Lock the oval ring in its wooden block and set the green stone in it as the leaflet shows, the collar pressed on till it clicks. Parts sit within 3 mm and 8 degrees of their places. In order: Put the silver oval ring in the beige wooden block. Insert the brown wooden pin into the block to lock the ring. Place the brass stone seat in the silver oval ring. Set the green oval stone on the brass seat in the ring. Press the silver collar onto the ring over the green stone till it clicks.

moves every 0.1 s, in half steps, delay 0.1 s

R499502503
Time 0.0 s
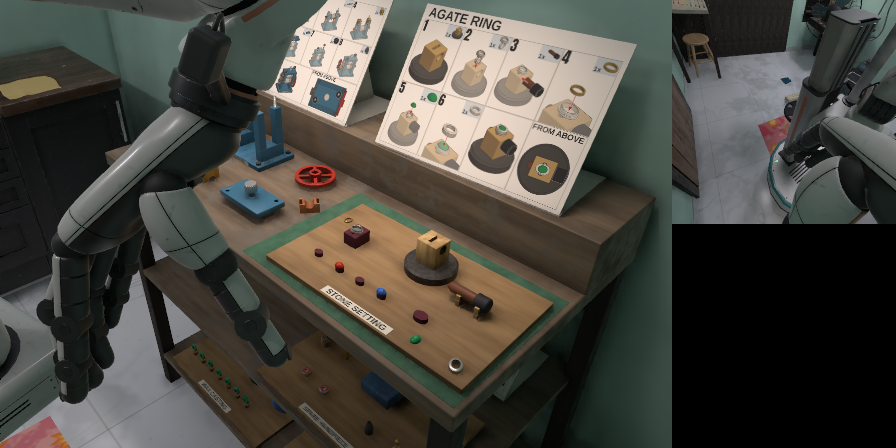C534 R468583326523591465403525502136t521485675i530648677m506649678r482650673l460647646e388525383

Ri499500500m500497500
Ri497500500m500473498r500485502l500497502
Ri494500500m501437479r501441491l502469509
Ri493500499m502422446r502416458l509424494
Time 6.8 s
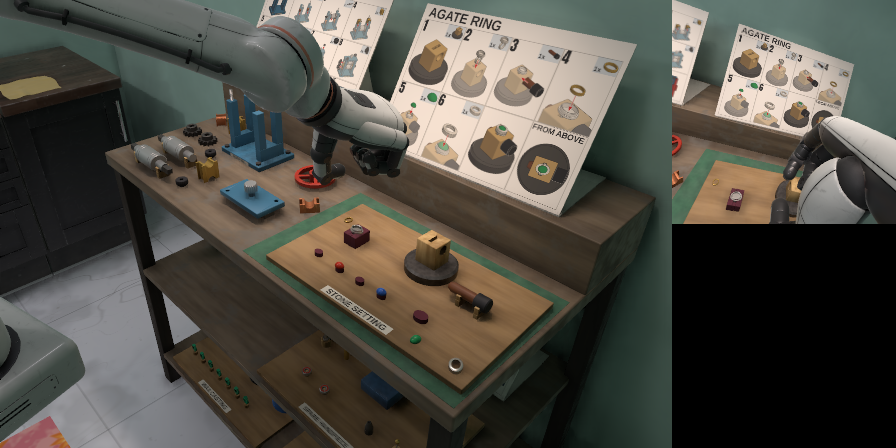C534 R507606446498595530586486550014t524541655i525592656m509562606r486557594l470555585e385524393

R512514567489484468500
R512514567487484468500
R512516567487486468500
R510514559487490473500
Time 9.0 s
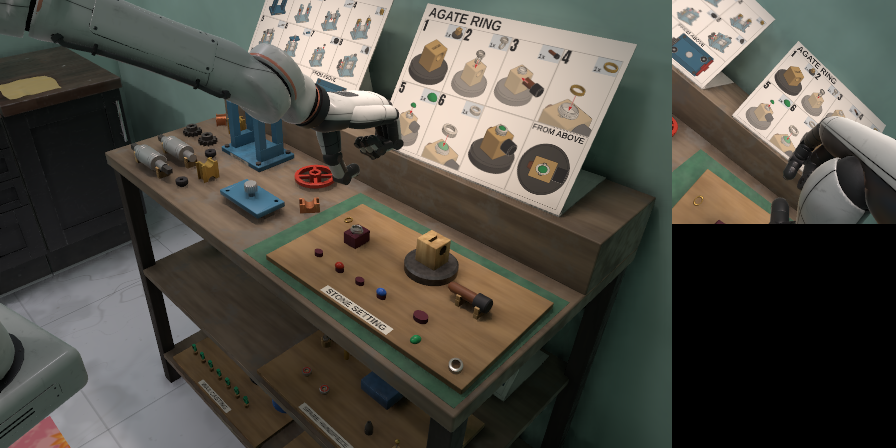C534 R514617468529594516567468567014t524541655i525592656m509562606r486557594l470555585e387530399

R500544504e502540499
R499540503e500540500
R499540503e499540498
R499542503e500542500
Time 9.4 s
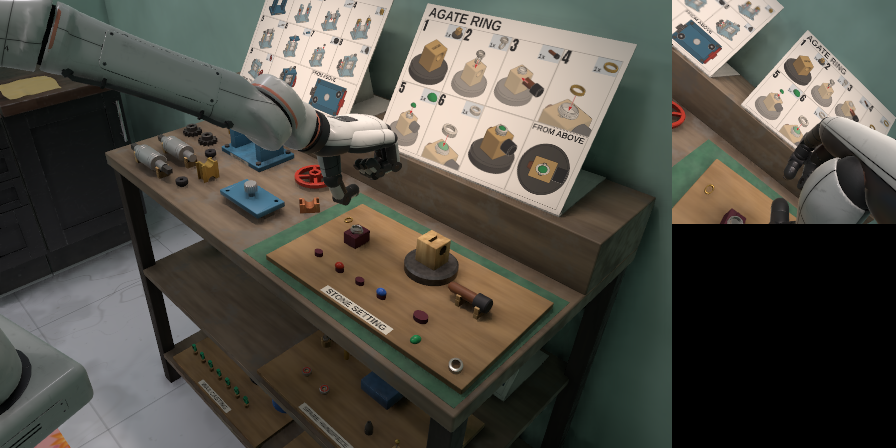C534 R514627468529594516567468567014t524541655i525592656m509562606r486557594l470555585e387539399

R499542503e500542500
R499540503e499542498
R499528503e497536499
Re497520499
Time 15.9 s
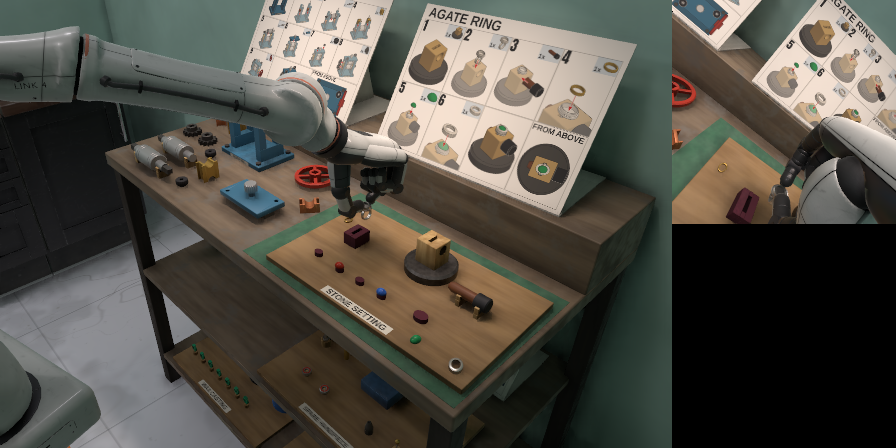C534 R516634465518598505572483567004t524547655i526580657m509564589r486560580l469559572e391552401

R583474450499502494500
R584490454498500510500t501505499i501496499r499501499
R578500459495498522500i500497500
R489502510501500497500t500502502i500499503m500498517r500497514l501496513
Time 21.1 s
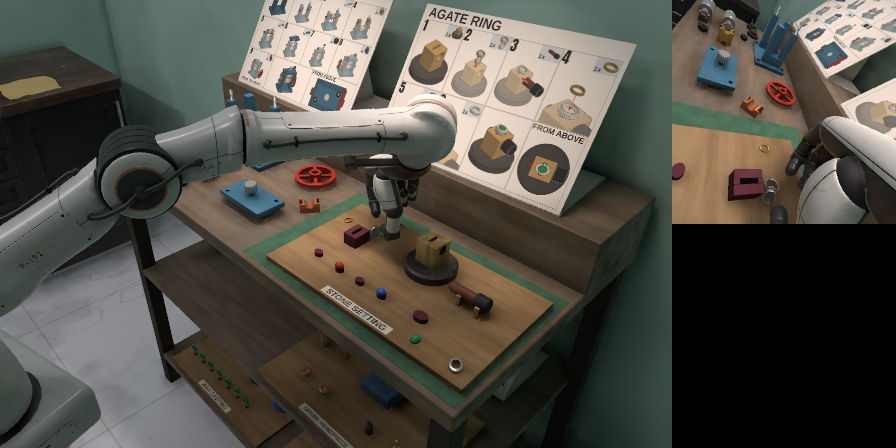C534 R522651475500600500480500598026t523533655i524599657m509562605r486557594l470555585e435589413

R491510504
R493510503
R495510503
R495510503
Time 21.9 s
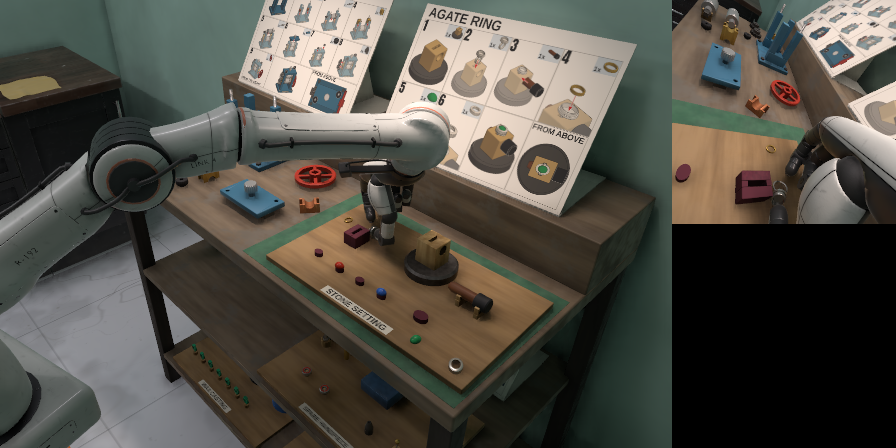C534 R520654476500600500480500598026t523533655i524599657m509562605r486557594l470555585e434587413

R498512501
R498508501
R499506503
R499508503
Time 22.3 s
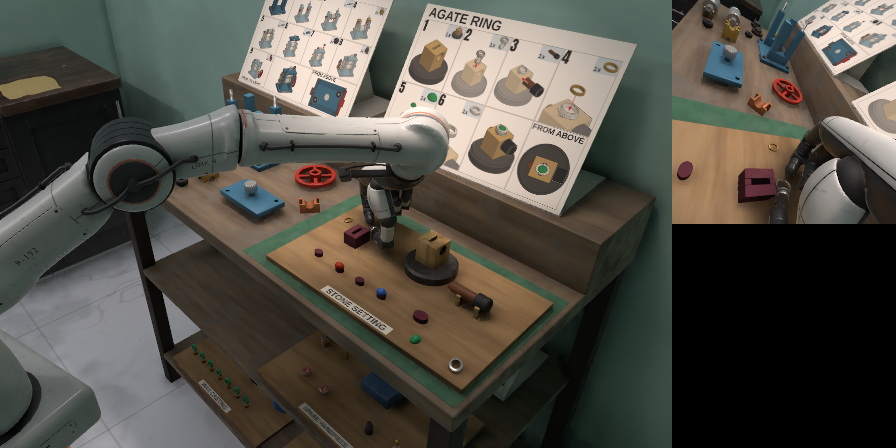C534 R520656476500600500480500598026t523533655i524599657m509562605r486557594l470555585e434587413

R499510503
R499508503
R501510502
R499502503
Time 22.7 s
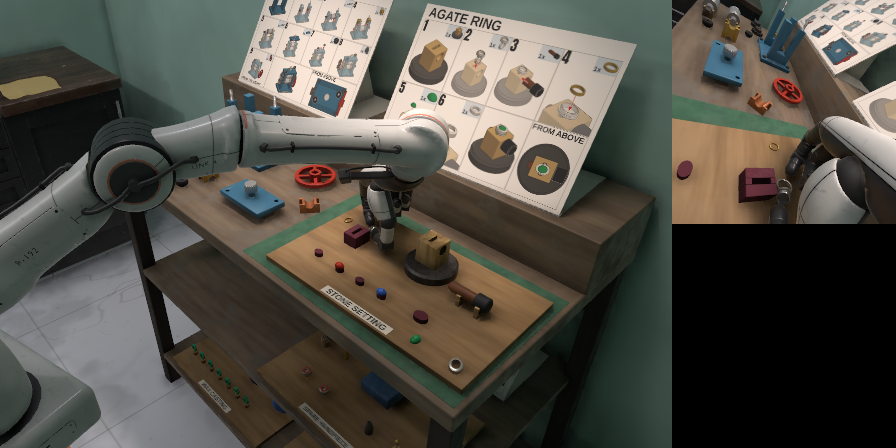C534 R520657476500600500480500598026t523533655i524599656m509562605r486557594l470555585e434587413

hold
hold
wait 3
Rt501507500i500495500
R501504502
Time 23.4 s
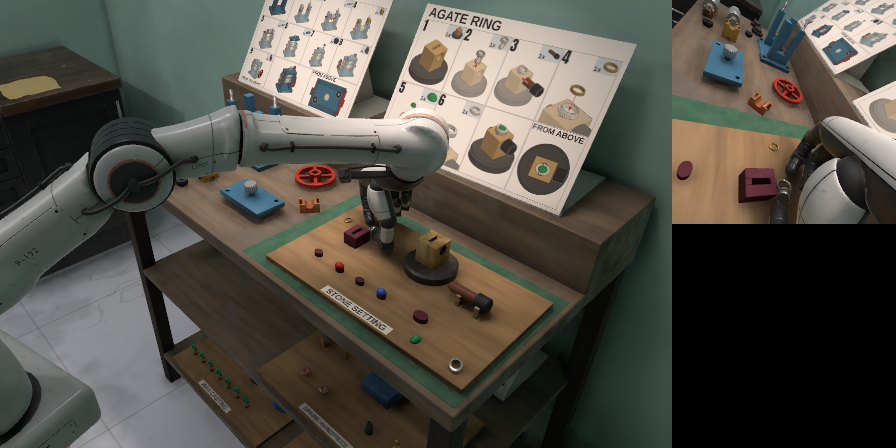C534 R520657476500600500480500598026t523533655i524599656m509562605r486557594l470555585e434587413

hold
Ri500495500
Ri501495500
Rt500501500i501495500
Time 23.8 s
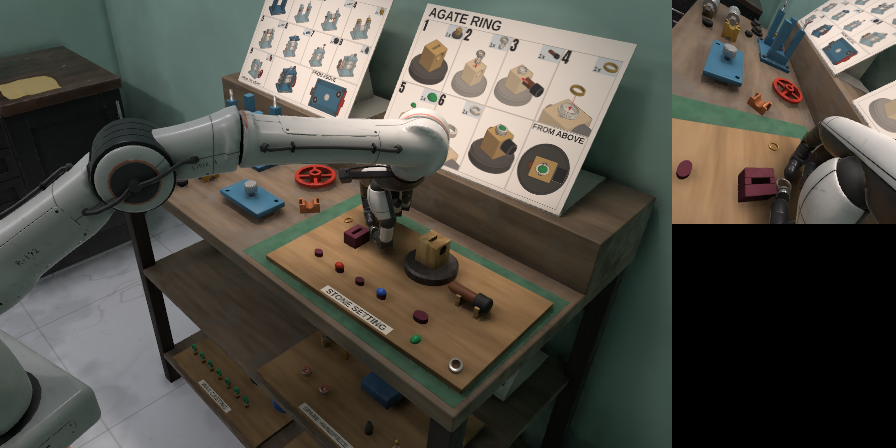C534 R520657476500600500480500598016t524540655i524593656m509562605r486557594l470555585e434587413

Rt500502500i501495500
Rt500498500i500495500
Rt500500499i500499499l500500499
Rt500503498i500497498m500500496r500500496l500501497
Ri500498498l501500496
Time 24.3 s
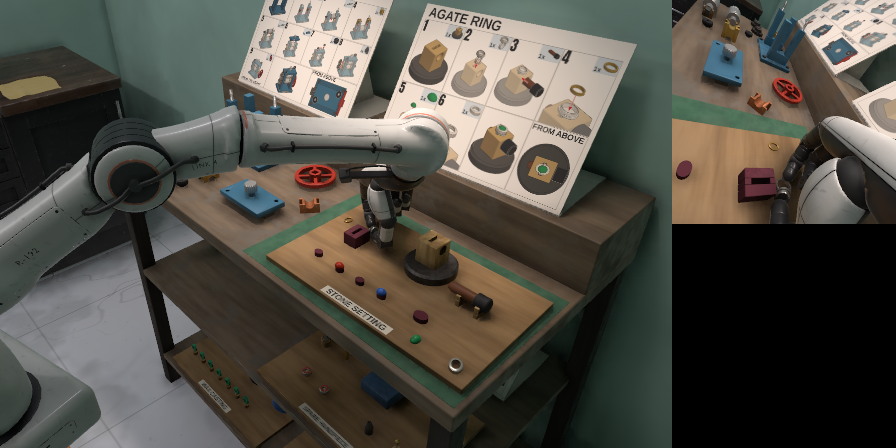C534 R520657476500600500480500598015t524540655i525590656m509562605r486557593l470555584e434587413

Rt500505499i500497499m500500495r500500496l501501496
Rm500500495r500500496l501501496
Rr500500496
Rm500500496r500501496l500501497
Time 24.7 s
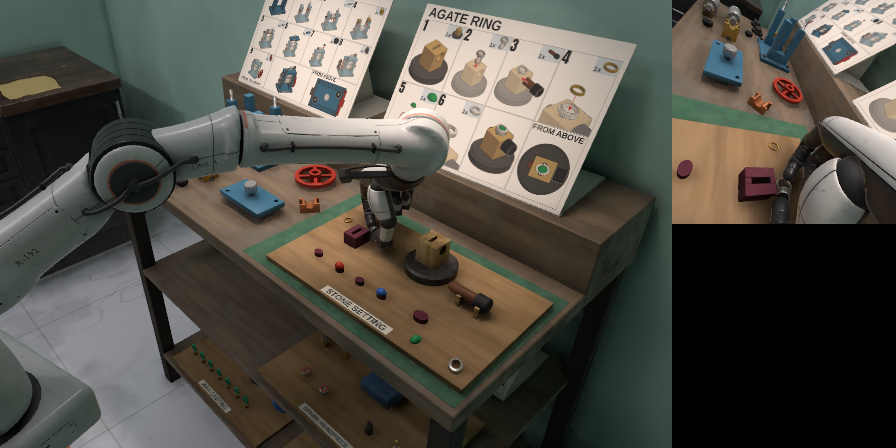C534 R520657476500600500480500598013t524542654i525590656m509562598r486557588l470556579e434587413

R499498503m500500496r500501496l500501497
R502490504m500500496l500501497
R503484505500504500500t501503499i501496499m500501496r500501497l500501497
R503484505500512500500
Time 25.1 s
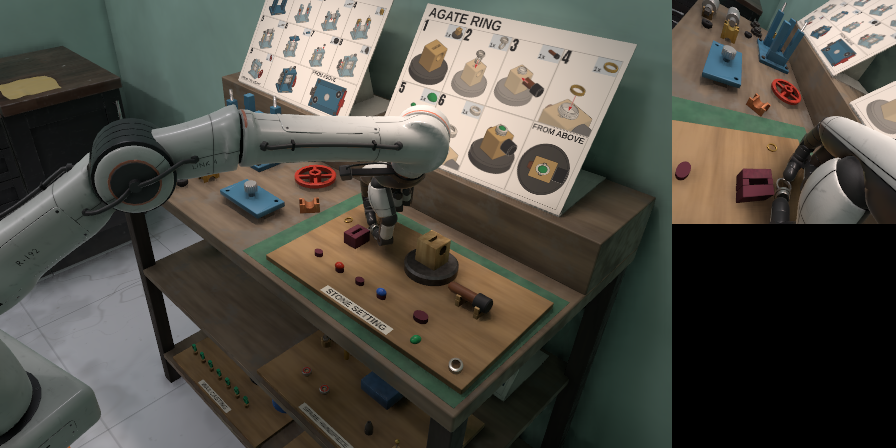C534 R520655476500600500480500598013t524542654i525589656m509562593r486558583l469558575e434587413

R503486505500520500500r499502498
R504486505500530500500
R505488506499534498500
R505490506499536498500
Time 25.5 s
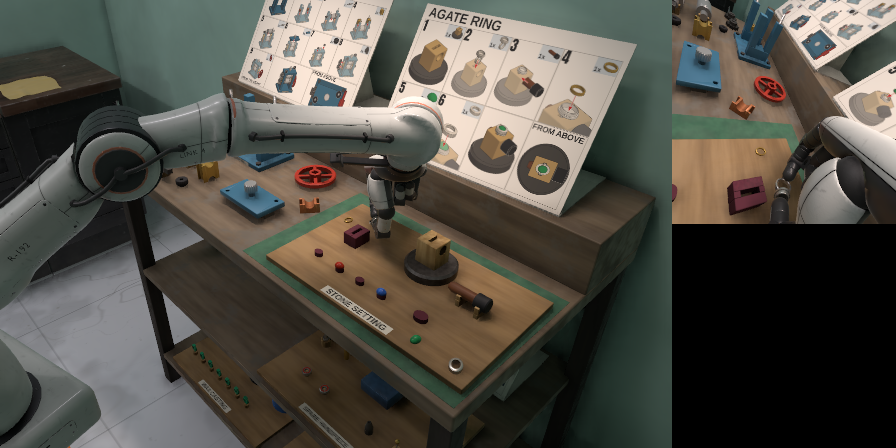C534 R521651476499600500498500600013t525541655i525589656m509563592r485560581l469558574e431582412

R504494505499538498500
R504494505501538497500
R503494505501536497500
R503496505498536496500
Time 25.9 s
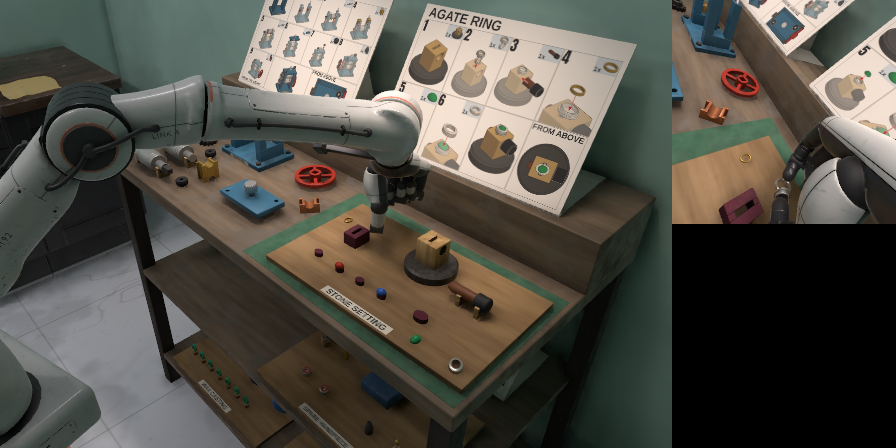C534 R522650477499600500525500597013t525541655i525589656m509563592r485560581l469558574e424574411

R503498505498538496500
R503498507499538498500
R504500505499536498500
R504500505498536496500
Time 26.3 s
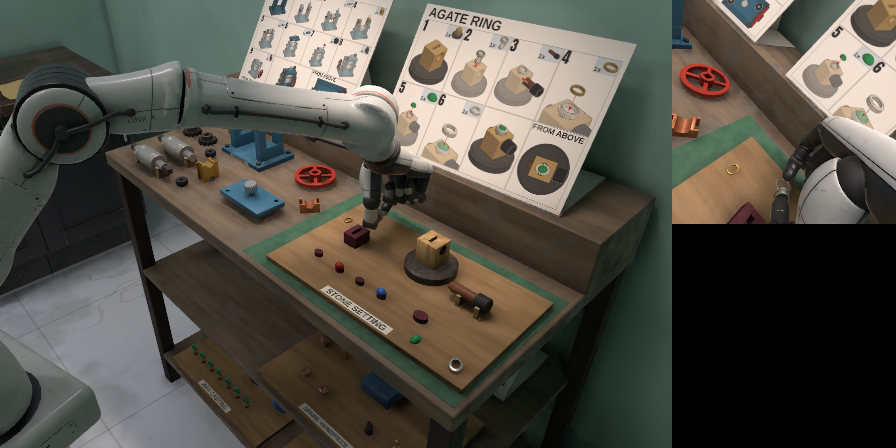C534 R523649478499600500551500586013t525541655i525589656m509563592r485560581l469558574e417568411

R503500505498538496500
R502500508499538498500
R503502505499536498500
R503504505496536497500
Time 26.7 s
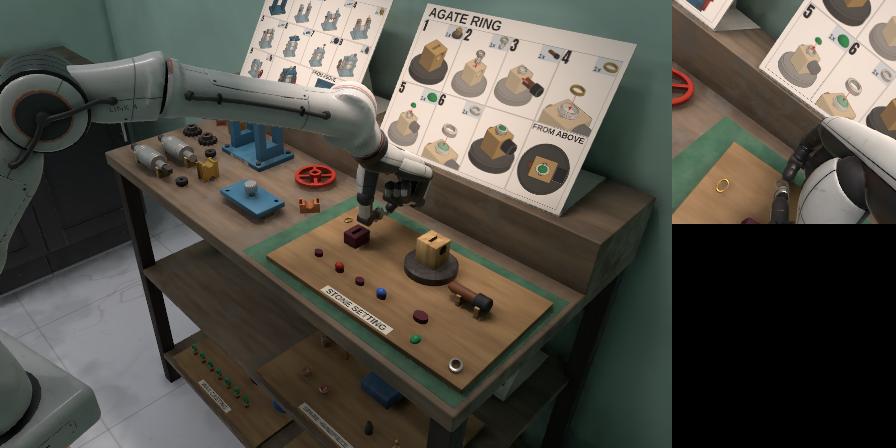C534 R524648478499600501573500568013t525541655i525588656m509563592r485560581l469558574e412565411

R503504505496538497500
R503504507497538499500
R503506505499536498500
R503508505496536497500
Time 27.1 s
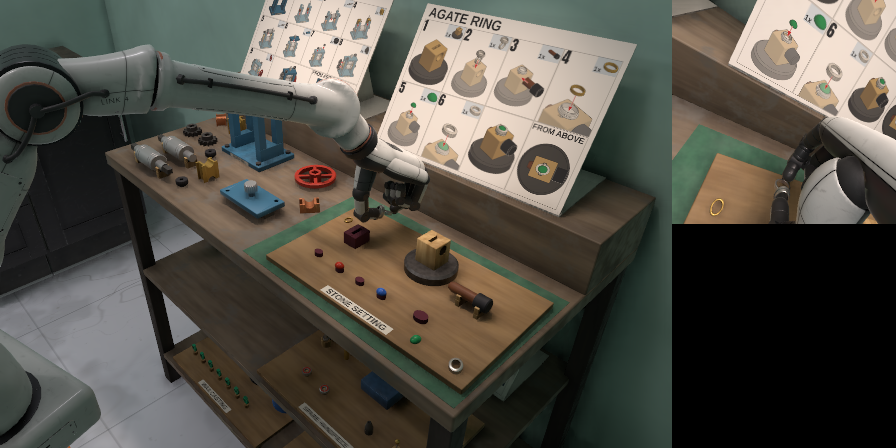C534 R525649479499600501589500545013t525541655i525588656m509563592r485560581l469558574e409563413

R503508505496538497500
R503510507497536499500
R501512506497536499500
R501514506497536499500
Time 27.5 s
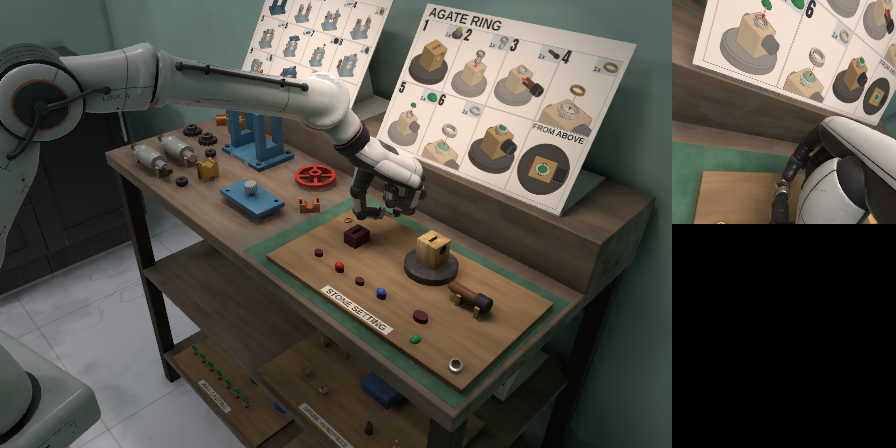C534 R525650479500600501598500519013t525541655i525588656m509563592r485560581l469558574e408564416

R503516505497532499500
R502518504497524499500
R502518504497516499500
R501522502
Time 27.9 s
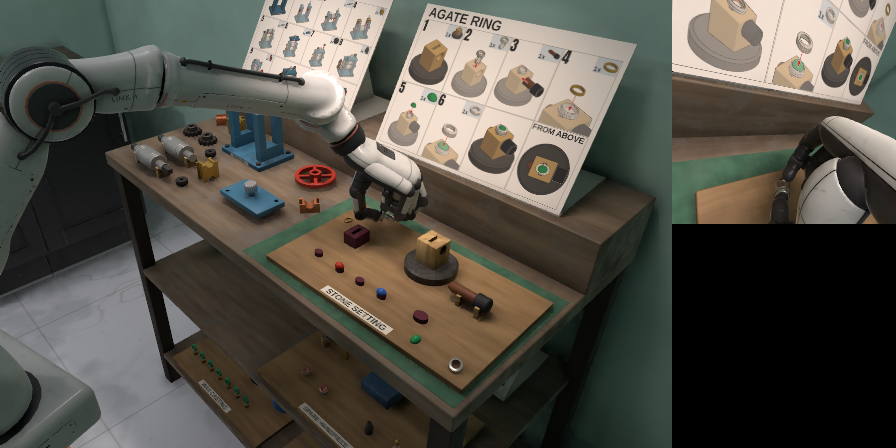C534 R526653480500600501600500498013t525541655i525588656m509563592r485560581l469558574e409566420

R499522503
hold
hold
hold
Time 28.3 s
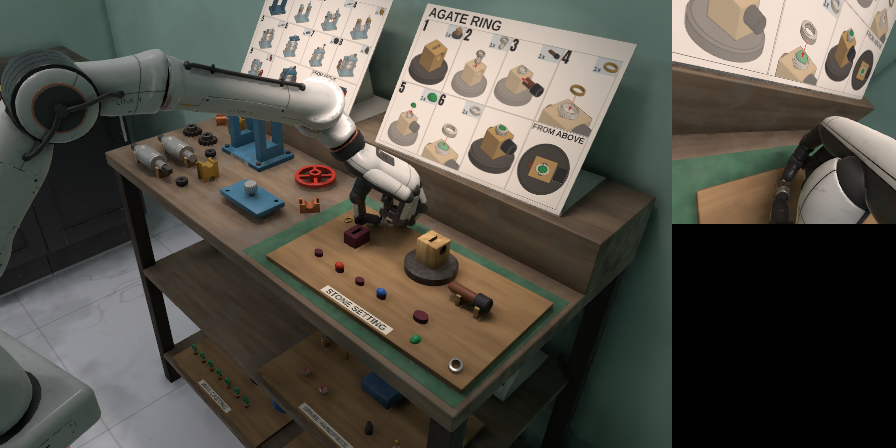C534 R526656480500600500600500496013t525541655i525588656m509563592r485560581l469558574e410567421

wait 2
R500506504
R500508504
R499508503
R498508501
R501510502
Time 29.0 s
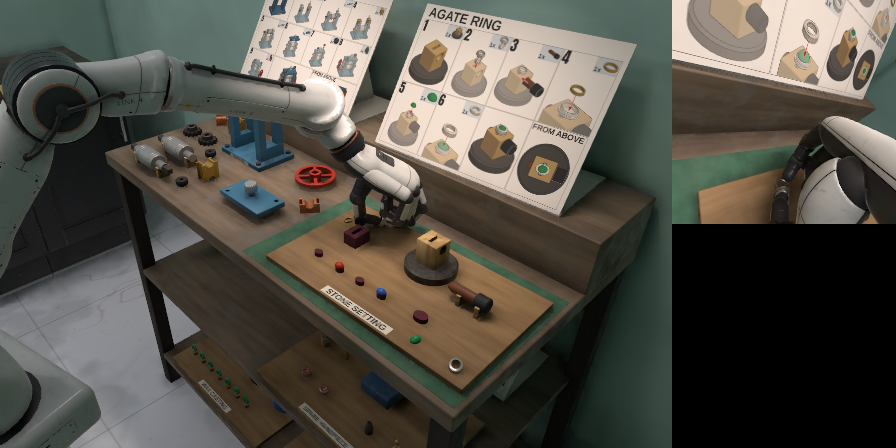C534 R526656480500600500600500496013t525541655i525588656m509563592r485560581l469558574e410567421

R499502503
R499502503
hold
hold
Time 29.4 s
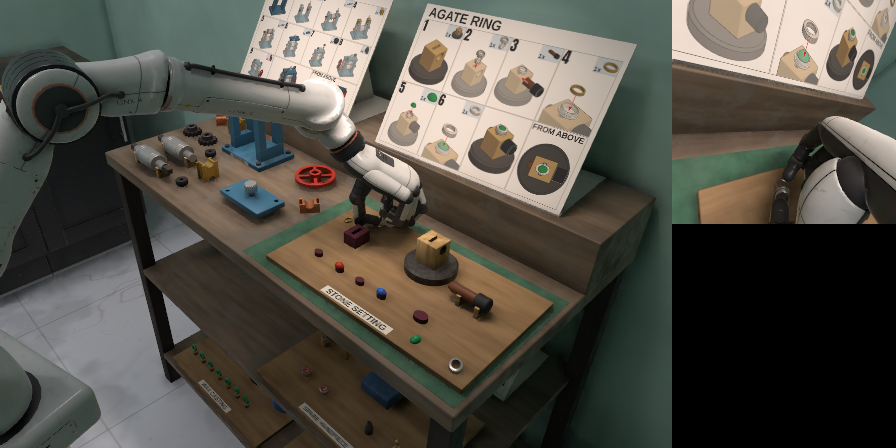C534 R526656480500600500600500496013t525541655i525588656m509563592r485560581l469558574e410567421

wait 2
Rt500504499
Rt500502500i500499500
Rt500499500i500501500
hold
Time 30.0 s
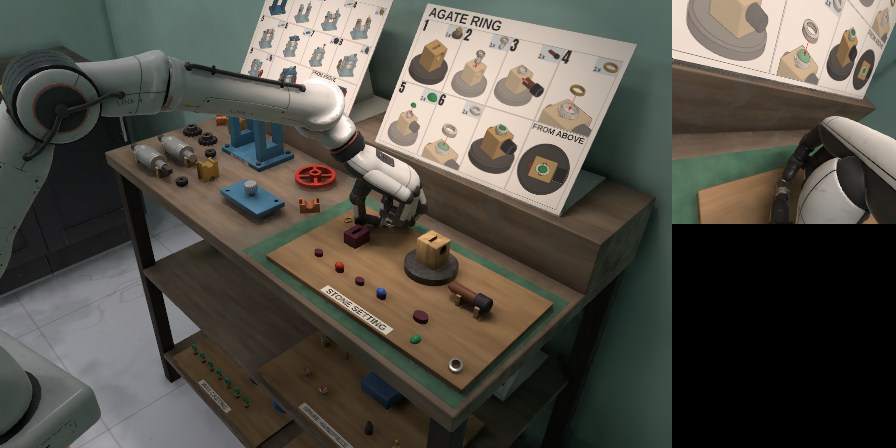C534 R526656480500600500600500496013t525541655i525588656m509563592r485560581l469558574e410567421

Rt500498500i500502500
Rt500497500i500503500
Rt499494500i499507500m500499504r500499502l500499502
Ri498508501m500499508r500498506l501498505
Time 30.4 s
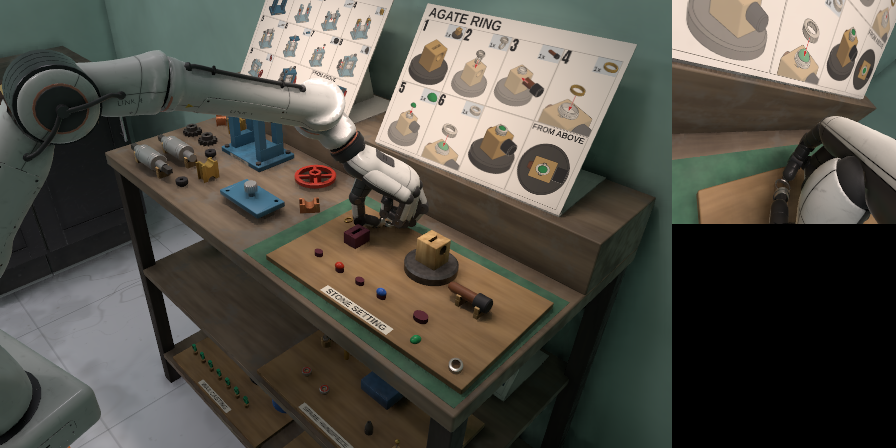C534 R526656480500600500600500496017t525539655i525591656m509563592r485560581l469558574e410567422

Rt499497500m500500509r500499505l500499504
Ri499503500m500500508r500499503
Rm500500506r500500503l500500502
Rl501500503
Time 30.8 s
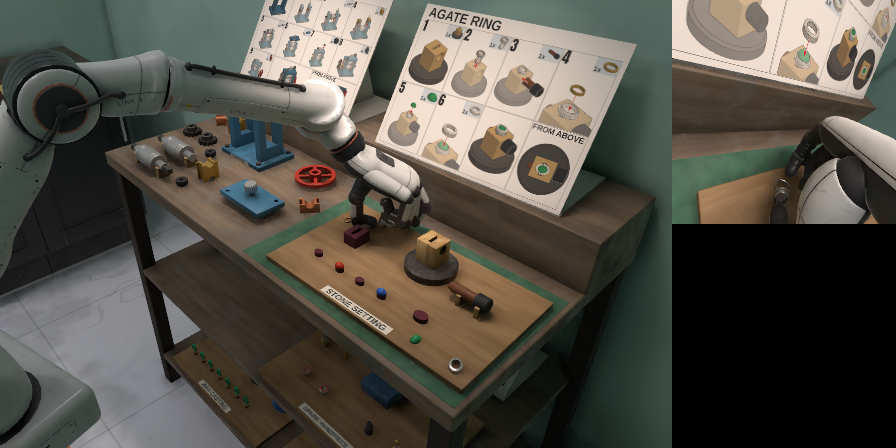C534 R526656480500600500600500496024t524534655i524598656m509562602r486558587l469557578e410567422

Rm500500502r500500503
R499500503m500500501r500500503l501500502
R499496503r500500503l500500502
R499490503r500500503l500500502
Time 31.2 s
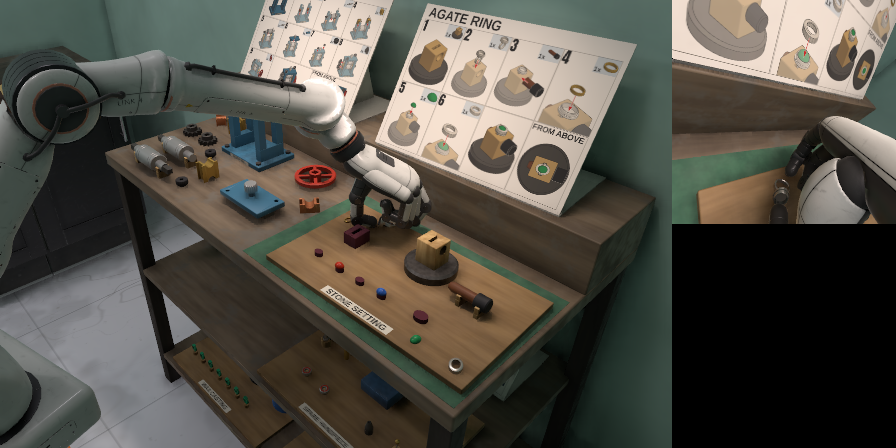C534 R526656480500600500600500496024t524535655i524598656m509562605r486558591l469557582e410567421

R499484503
R501482502r500499502l501499501
R501482502l501499501
R499490503l501499501
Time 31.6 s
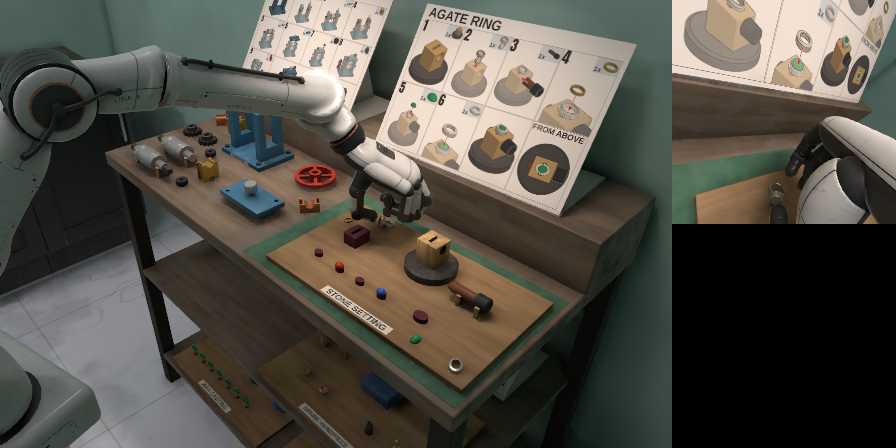C534 R526652480500600500600500496024t524535655i524598656m509562605r486557593l469556584e409566421

R499496503
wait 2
Rt500501500
R499502503497494499500t501506500i501495500
R500500504496488497500
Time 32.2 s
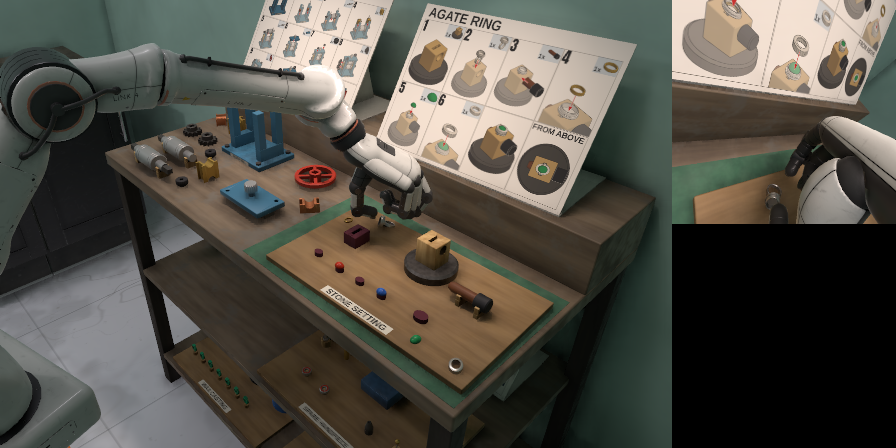C534 R526651480500600500600500496024t524535655i524598656m509562605r486557594l470555584e409566421

R500498504493482494500
R499500503491476491500t500501499r500500499
R497502504491470491500t500506497i501493497m500500497r500501497l500501498
R499502503491468491500t500501500i500499500m500500501r501500500l500500501
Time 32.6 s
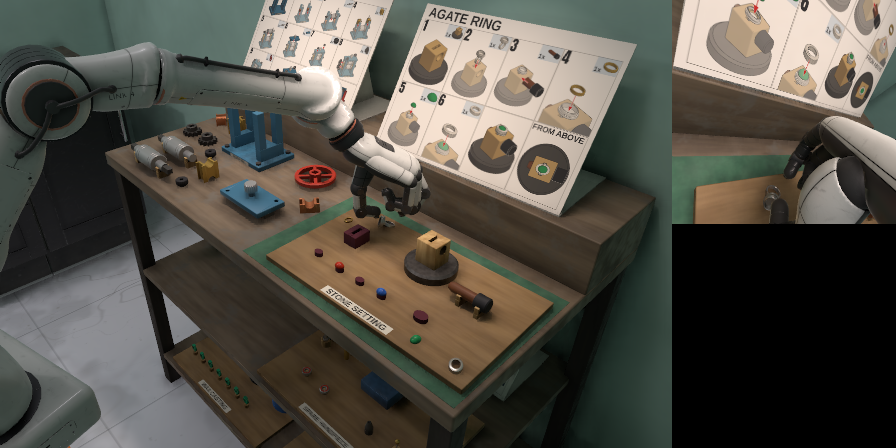C534 R526650480505600495599496510016t525540655i525594656m509562605r486557594l470555584e407565420

R500502504489466490500t500504499i501494498m500500499r500500499l500500499
R500504504489466490500t500497502i499503502m500500502r500500502l501499501
R500502504491468491500
R499504503491468491500r500500501
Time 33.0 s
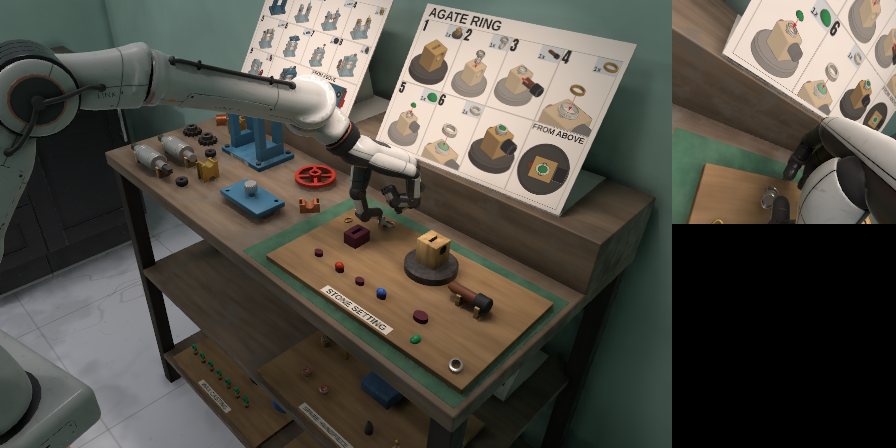C534 R527650480514598489593490535010t525544654i525589655m509562604r486557593l470556584e405563418

R497504504490466489500
R497504504491466491500
R497504504491468491500
R499504503491468491500
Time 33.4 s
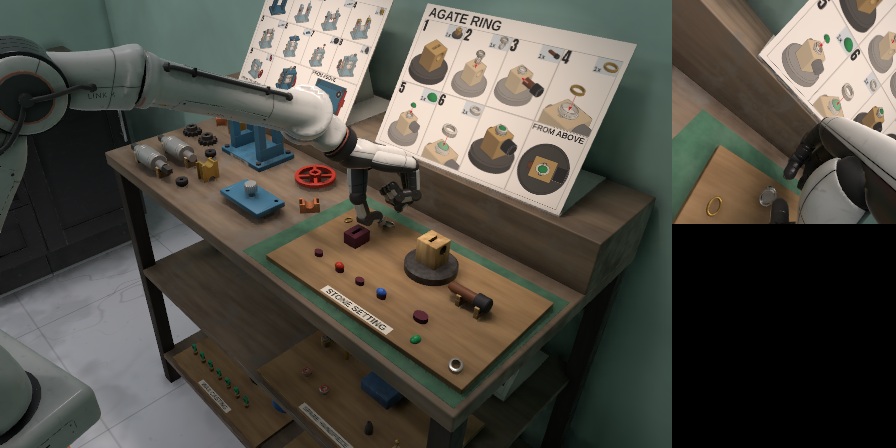C534 R527650481525596486581487558015t524541655i524593657m509562605r486557594l470555584e404561415

R497504504491468491500
R499504503491466491500
R498504505491466491500
R499506503491468491500
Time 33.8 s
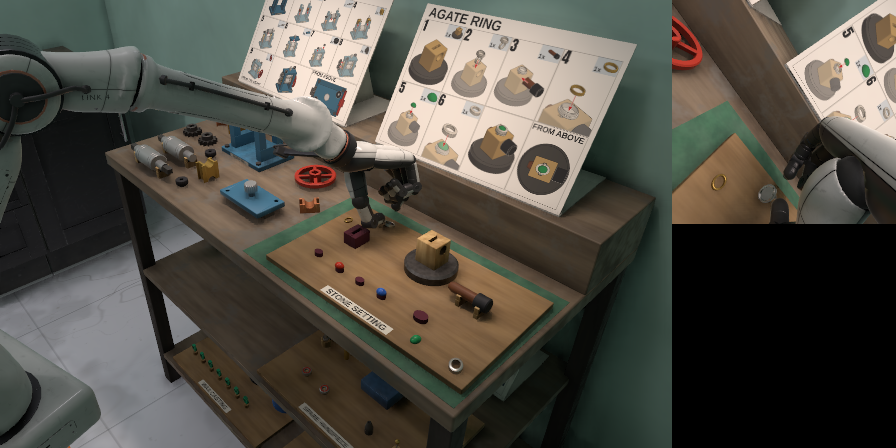C534 R527650481536592486562487577015t524541655i524593657m509562605r486557594l470555584e403560413

R499504503489470492500
R497504504490470493500
R498504505492468493500
R499506503491466491500
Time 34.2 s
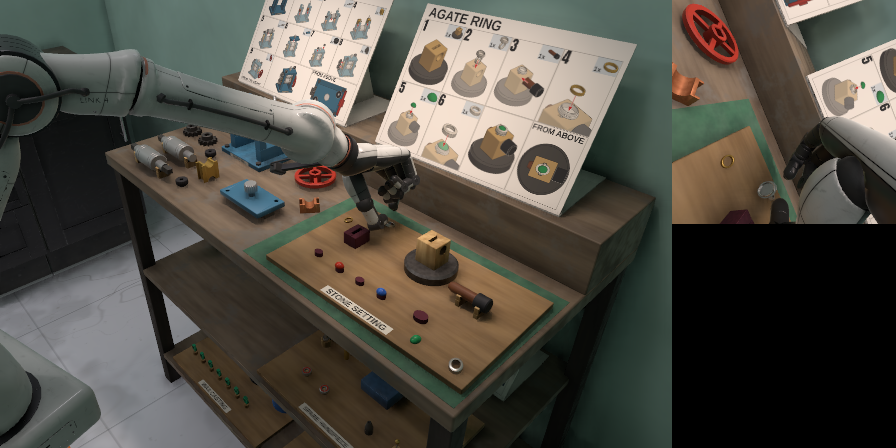C534 R528650481545588488542490590015t524541655i524593657m509562605r486557594l470555584e404560412

R499506503489466492500
R497506504489466492500
R497504504491468491500
R499502503492472493500
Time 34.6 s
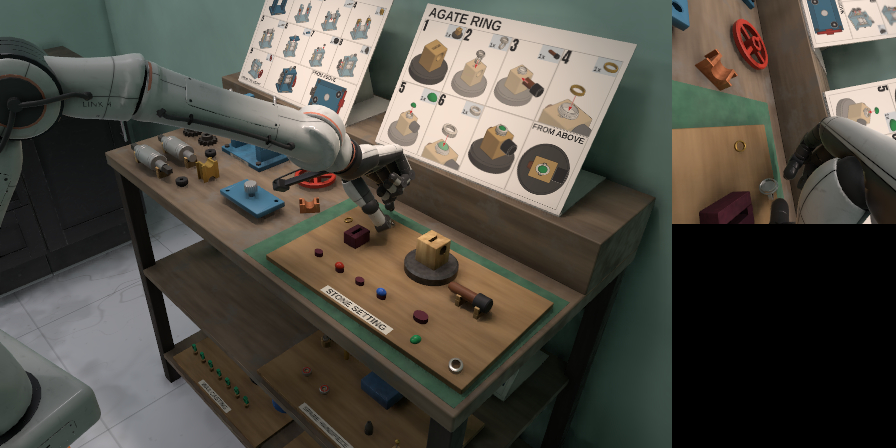C534 R528650482554584494517496598015t524541655i524593657m509562605r486557594l470555584e405560410

R499502503493478494500
R499504503496486497500
R499506503497492499500
hold
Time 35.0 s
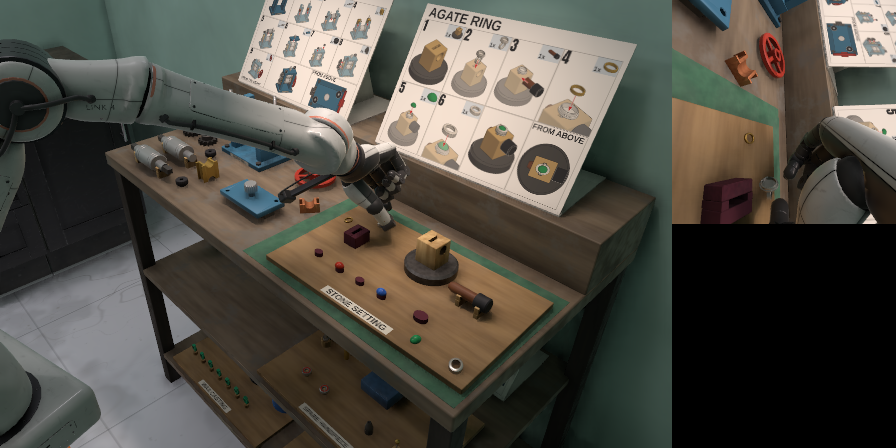C534 R528650482559581500501500600015t524541655i524593657m509562605r486557594l470555584e406561410

hold
hold
R495504504500498500500
R491508504500494500500
R491512504501492502500
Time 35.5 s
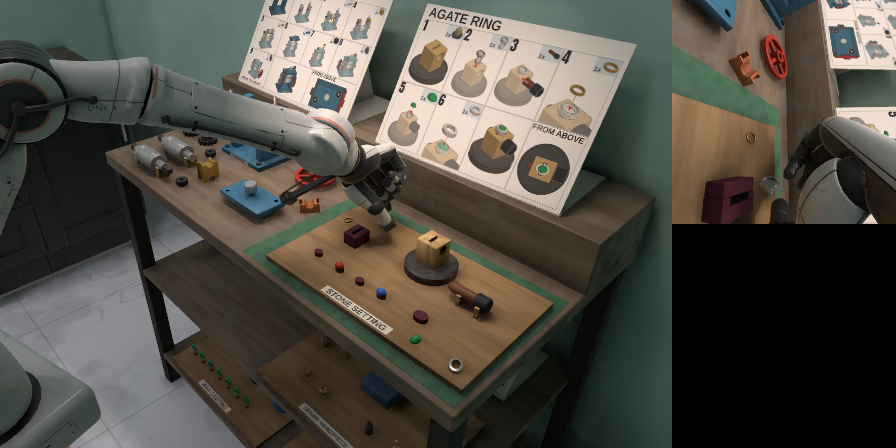C534 R528650482559581500499501600015t524541655i524593657m509562605r486557594l470555584e407561410

R493514503501492502500
R495518504500494500500
R497520504500496500500
R499518503
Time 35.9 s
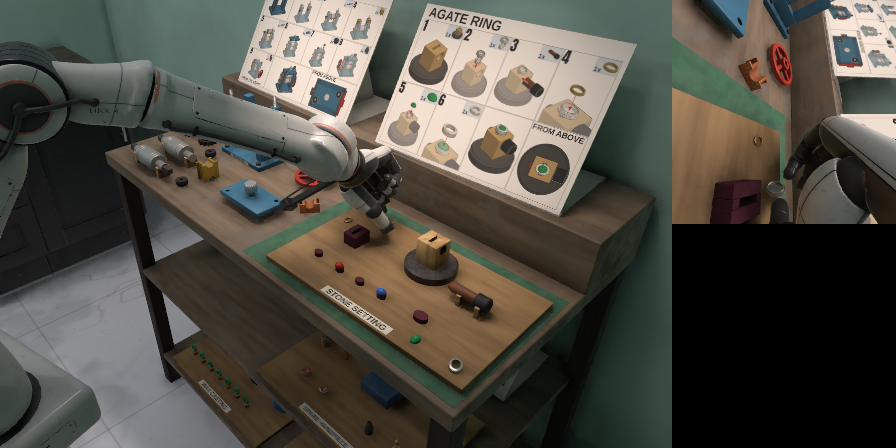C534 R526653483559581504493500600015t524541655i524593657m509562605r486557594l470555584e407561410

R498512501
hold
R499504503
hold
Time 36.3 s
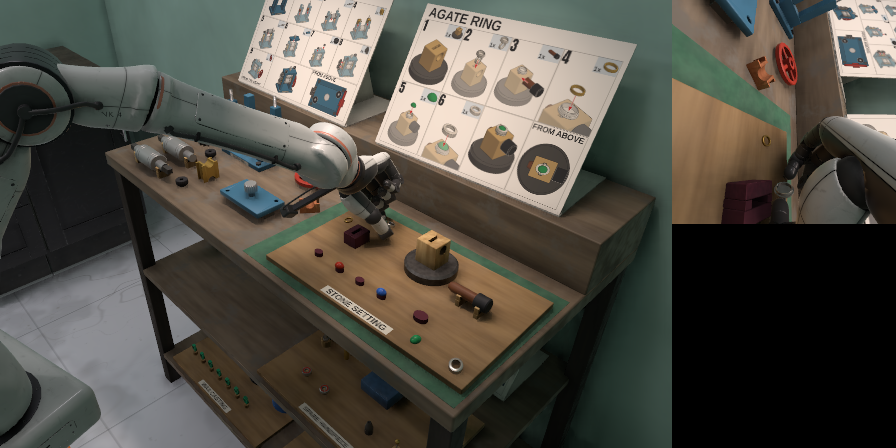C534 R526655483558581504493500600015t524541655i524593657m509562605r486557594l470555584e408562410

hold
Rt500507500i501495500
hold
Ri501495500
Ri500495500
Rt500497500i500498500
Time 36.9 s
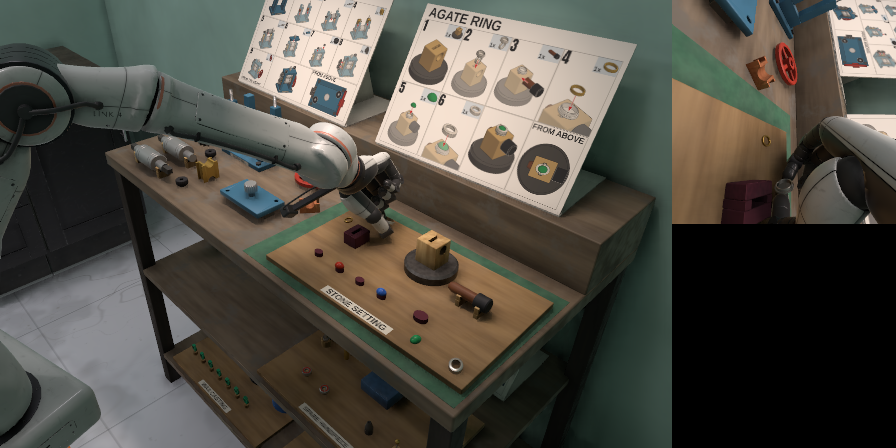C534 R526655483558581504493500600007t525547655i525588657m509562605r486557594l470555584e408562410

Rt500498499i500498499m500500499r500500499
Rt500501498i500497498m500500496r500500496l500501497
Rm500500495l501500496
Rt500505499i500495499m500500495r500500496l501501496
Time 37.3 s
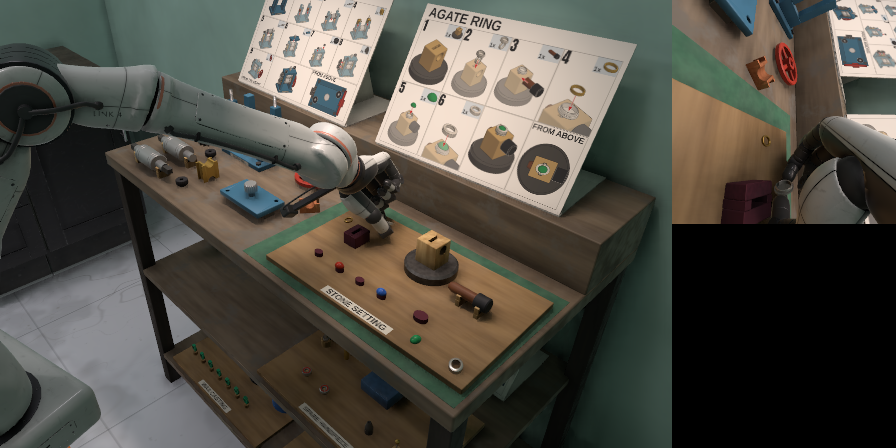C534 R526655483558581504493500600007t524545654i525586656m509562604r486557593l470555584e408562410

Rm500500495r500500496l501501496
Rm500500496r500500496
Ri501496498m500500496r500501496l500501497
Rt501505498m500500496r500501496l500501497
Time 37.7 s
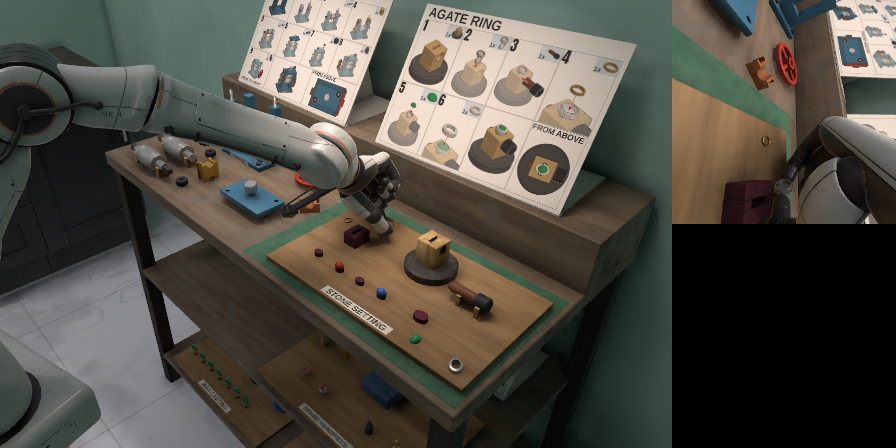C534 R526655483558581504493500600005t524546654i525585657m509562597r486557587l470557578e408562410

R500494500m500500496r500501496l500501497
R503478496m500500496r499501496l500501497
R508466489502504504500m500501496r499501497l500501497
R513466485508512512500
